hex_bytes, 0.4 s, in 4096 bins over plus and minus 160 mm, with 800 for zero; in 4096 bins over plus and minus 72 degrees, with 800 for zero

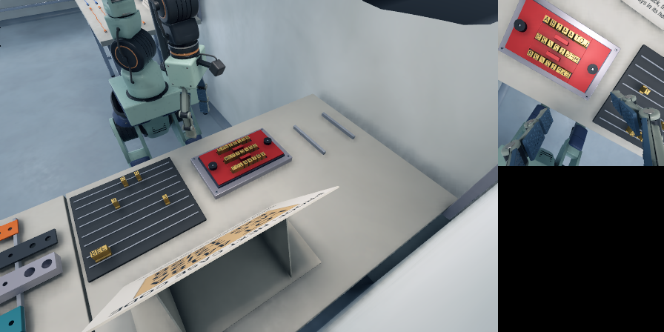R -135 447 549, 1 100 -1, -20 -1 -98, 98. Base. Camera 618, 1 76 65, 100 -1 0

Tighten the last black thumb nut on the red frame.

7AE7AA7957F67FF802000800800800
